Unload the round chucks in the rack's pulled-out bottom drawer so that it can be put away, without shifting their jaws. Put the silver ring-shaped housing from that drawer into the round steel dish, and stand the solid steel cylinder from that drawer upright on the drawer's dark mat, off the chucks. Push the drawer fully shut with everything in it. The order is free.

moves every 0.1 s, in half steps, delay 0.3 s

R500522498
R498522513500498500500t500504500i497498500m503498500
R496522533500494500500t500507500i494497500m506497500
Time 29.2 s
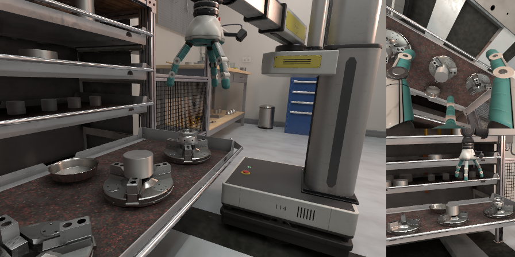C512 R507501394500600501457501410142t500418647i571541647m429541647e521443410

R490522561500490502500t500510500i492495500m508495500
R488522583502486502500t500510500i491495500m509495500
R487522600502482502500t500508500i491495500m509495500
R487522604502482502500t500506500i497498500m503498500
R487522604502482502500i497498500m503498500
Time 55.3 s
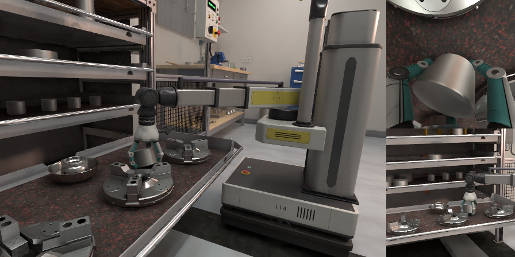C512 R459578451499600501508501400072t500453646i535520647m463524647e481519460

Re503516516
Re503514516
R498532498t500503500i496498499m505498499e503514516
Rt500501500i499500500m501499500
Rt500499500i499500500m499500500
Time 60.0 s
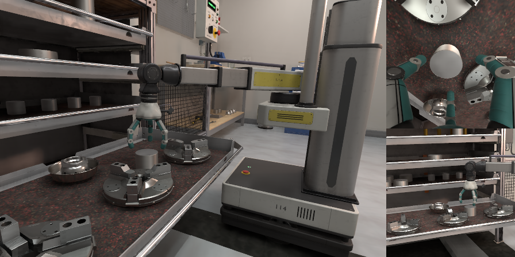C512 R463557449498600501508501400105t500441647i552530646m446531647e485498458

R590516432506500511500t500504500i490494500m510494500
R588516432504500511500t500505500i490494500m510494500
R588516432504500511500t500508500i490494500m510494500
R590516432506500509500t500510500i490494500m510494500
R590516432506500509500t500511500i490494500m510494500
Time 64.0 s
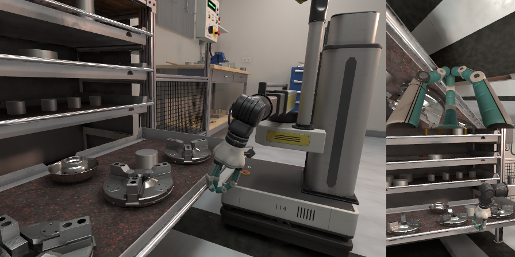C512 R519577405471595514506516401005t500490647i509505646m491505647e549521415

R469520511m497498501
R460520517t500496501m496497501
R451520521m495497502
R443520524t500493504m494497502
R438520527t500491504m493496502
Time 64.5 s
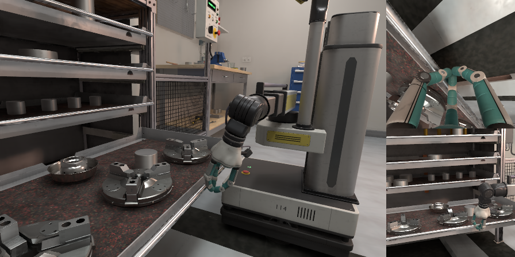C512 R517577406471595513506515401002t500494644i509505647m495508646e547522417

R438520527t500490505m492496502
R442520526t500489505
R445520524t500489505m491495502
R445520524m492495502
R444520526m493495501
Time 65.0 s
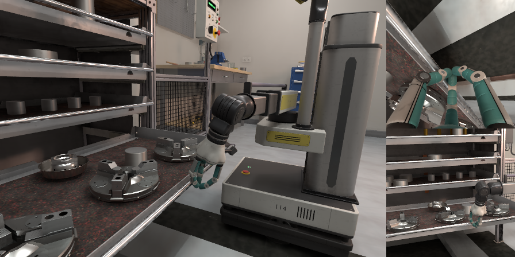C512 R506577411471595513506516401003t500493645i510505647m494507646e538522421

R438520529
R432520532t500496501m493497501
R423520536t500497501
R413520539
R408520542t500497501
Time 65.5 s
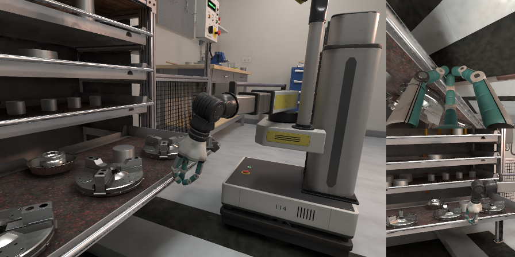C512 R493577417471595513506516401006t500487648i509505647m492505646e527522425

R404520543m492496502
R400520546502500502500t500497501
R402518545m491496503
R404518545
R410520542
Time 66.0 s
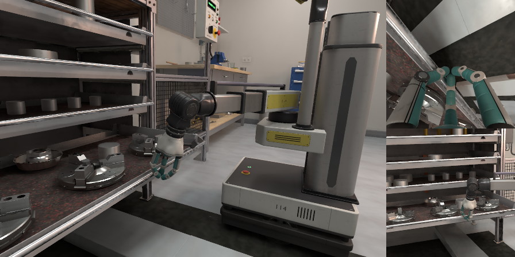C512 R474577426472595513506515401005t500489647i509505647m492505646e511522432

R411522540t500498501m491496502
R411520540
R412520542
R412520542t500499501
R413520539t500499501
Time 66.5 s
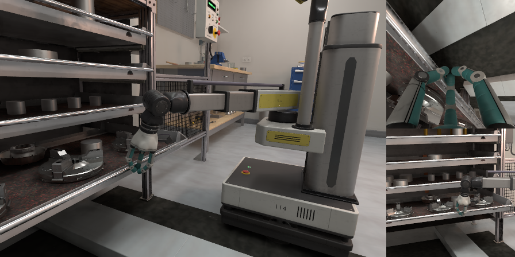C512 R452577437471595513506516401006t500488647i509505647m492505647e491522440

R417520537
R423522536t500499500m490496502
R429522533
R434520530t500500499
R438520529t500501500
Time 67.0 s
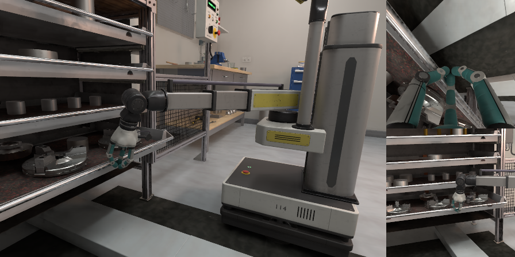C512 R433577446472595513506516401005t500489647i509505647m492505647e473521447

R444520526500502502500t500502500
R447522523t500501500
R453522522m490498502
R457522522
R461520519m490498502
